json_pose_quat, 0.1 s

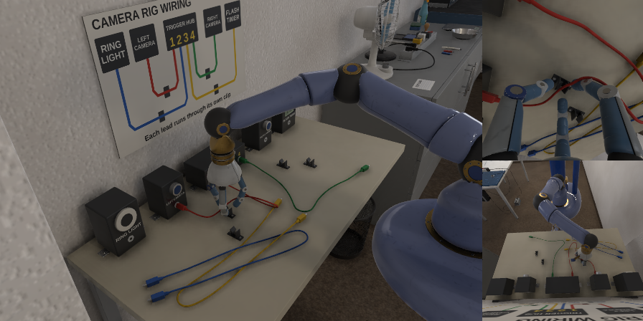R 599 150 815, 0 0 -100, -100 0 0, 33, tips 0 -25 147, 21 12 146, -21 12 147. Base. Camera 72 730 1456, 53 -66 -54, -80 -60 -5
{"arm": {"position": [0.599, 0.150, 0.815], "rotation": [0.002, 0.706, -0.708, 0.000], "gripper": 0.033, "thumb": [0.000, -0.025, 0.147], "index": [0.021, 0.012, 0.146], "middle": [-0.021, 0.012, 0.147]}, "base": [0.000, 0.000, 0.000]}

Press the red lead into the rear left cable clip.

{"arm": {"position": [0.595, 0.152, 0.820]}}
